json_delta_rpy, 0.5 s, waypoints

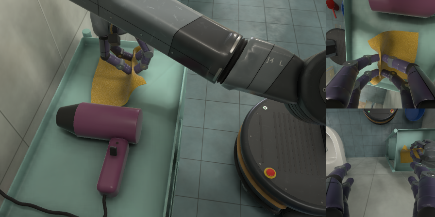R 731 -10 1101, 0 0 -100, 0 100 0, 151, tips 22 -87 176, 22 87 176, -22 87 176, -22 -87 176. L 686 214 865, -13 -2 -99, 98 13 -14, 1, tips 22 11 174, 22 -9 173, -22 -10 174, -22 10 173. Camera 538 698 1356, 9 -58 -81, -99 -15 -1

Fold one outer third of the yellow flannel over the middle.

{"right": {"position": {"x": -0.4, "y": -0.2, "z": 0.2}}, "left": {"position": {"x": 23.0, "y": 3.5, "z": -1.3}, "rotation": {"roll": -1.1, "pitch": 10.5, "yaw": -0.1}, "thumb": {"thumb_x": 0.0, "thumb_y": -19.0, "thumb_z": -9.0}, "index": {"index_x": 0.0, "index_y": 27.4, "index_z": -15.4}, "middle": {"middle_x": 0.0, "middle_y": 28.5, "middle_z": -15.6}, "ring": {"ring_x": 0.0, "ring_y": -27.8, "ring_z": -14.9}}}
